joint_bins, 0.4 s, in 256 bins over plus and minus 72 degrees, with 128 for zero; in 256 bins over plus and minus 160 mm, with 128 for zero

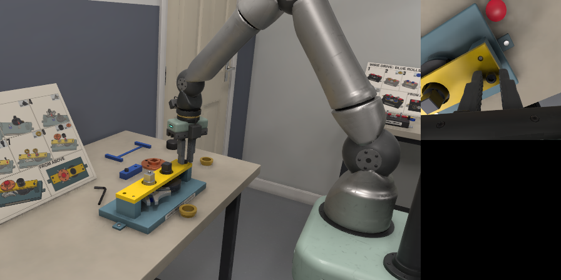R joints 1 28 -6 110 5 42 15, 517 -50 947, 0 1 -100, -43 -90 -1, 20. Torso joints 545. Camera 52 833 1360, 38 -86 -33, -90 -43 8

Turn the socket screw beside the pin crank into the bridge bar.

128 128 128 128 128 128 128 40 128
